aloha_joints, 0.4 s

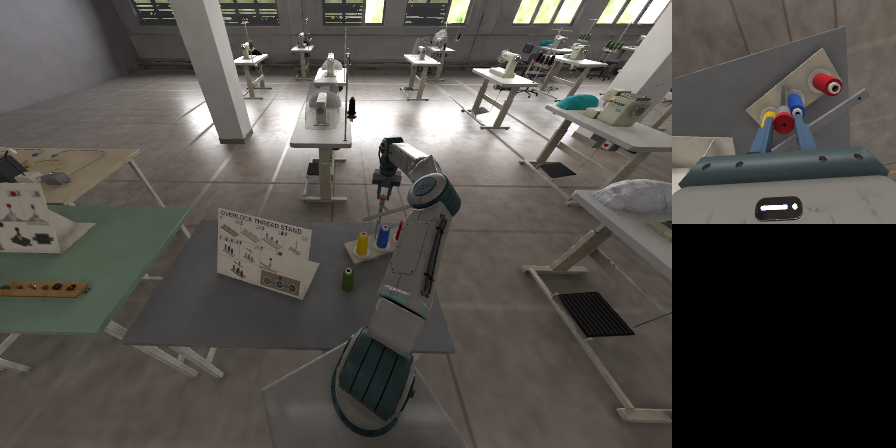R joints 59 66 55 53 131 -80 21, 594 -422 279, 0 0 -100, -62 -78 0, 29. Torso joints 612. Base. Head -27 44. Camera -4 113 867, 64 -33 -70, -46 -89 0
[1.029, 1.150, 0.959, 0.919, 2.279, -1.398, 0.363, 0.26, 0.612, 0.000, 0.000, 0.000, -0.473, 0.770]

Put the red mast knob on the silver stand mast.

[1.026, 1.156, 0.956, 0.917, 2.276, -1.393, 0.364, 0.00, 0.612, 0.000, 0.000, -0.001, -0.472, 0.770]
